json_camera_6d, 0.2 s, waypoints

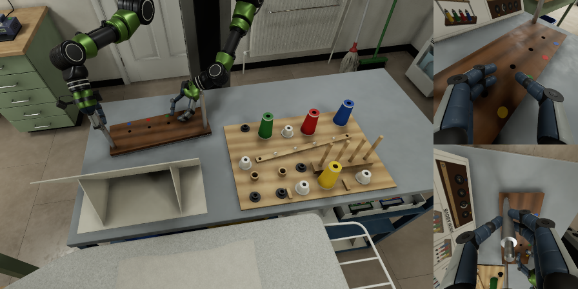R -398 -70 883, 4 60 80, -34 -75 57, 6, tips 0 -12 144, 12 12 146, -12 11 145. L -163 -121 1062, -50 86 0, -80 -46 39, 30, tips 0 24 145, 12 -23 147, -12 -23 147. Base. Camera 813, -4 -60 -80
{"right": {"position": [-0.398, -0.070, 0.883], "rotation": [-0.939, 0.294, -0.177, -0.341, -0.747, 0.571], "gripper": 0.006, "thumb": [0.000, -0.012, 0.144], "index": [0.012, 0.012, 0.146], "middle": [-0.012, 0.011, 0.145]}, "left": {"position": [-0.163, -0.121, 1.062], "rotation": [-0.334, -0.197, -0.922, -0.796, -0.464, 0.388], "gripper": 0.030, "thumb": [0.000, 0.024, 0.145], "index": [0.012, -0.023, 0.147], "middle": [-0.012, -0.023, 0.147]}, "base": [0.000, 0.000, 0.000]}

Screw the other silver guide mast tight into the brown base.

{"right": {"position": [-0.399, -0.069, 0.883], "rotation": [-0.996, -0.051, 0.080, 0.088, -0.797, 0.597], "gripper": 0.000, "thumb": [0.000, 0.011, 0.132], "index": [0.012, -0.006, 0.138], "middle": [-0.012, -0.006, 0.138]}, "left": {"position": [-0.162, -0.120, 1.065], "rotation": [-0.333, -0.188, -0.924, -0.797, -0.467, 0.382], "gripper": 0.033, "thumb": [0.000, 0.025, 0.145], "index": [0.012, -0.023, 0.147], "middle": [-0.012, -0.028, 0.148]}, "base": [0.000, 0.000, 0.000]}
